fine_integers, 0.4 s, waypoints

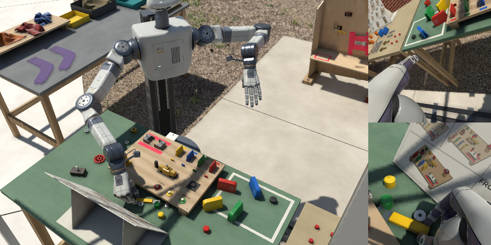R 735 -369 854, 17 37 -91, 90 -43 0, 7, tips 17 29 124, 16 58 125, 7 45 63, -10 43 56, -22 42 51. L 442 298 1007, 0 0 -100, -94 35 0, 96, tips 17 30 115, 27 -143 97, 4 -154 102, -18 -145 97, -38 -123 85. Base. Camera 1615 -456 2013, -71 25 -65, 36 93 -3
73524,-36881,85440,-24250,-15316,-5148,715,1673,2934,12427,1584,5778,12525,665,4521,6310,-1010,4292,5623,-2170,4163,5104,44188,29836,100726,-17921,25748,-21,9600,1725,3024,11469,2659,-14322,9703,423,-15366,10184,-1801,-14511,9712,-3800,-12305,8488,0,0,0

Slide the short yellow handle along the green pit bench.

72994,-38789,85300,-24253,-15338,-5135,0,1778,3865,12216,1682,5045,12322,665,4521,6233,-1009,4249,5576,-2110,4090,5129,44222,29801,100719,-17923,25752,-14,9600,1754,3214,11352,2662,-14318,9709,419,-15364,10187,-1806,-14512,9710,-3805,-12356,8442,7,3,-1
